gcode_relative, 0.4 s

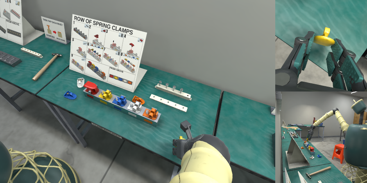R 643 -557 67, 31 25 -92, 61 -79 -1, 35. Base. Camera 377 -571 637, 48 42 -77, 67 -74 1

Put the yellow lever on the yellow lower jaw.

G91 G1 X-2.5 Y87.1 Z30.5 A-9.6 B12.2 C-21.8 S26.5
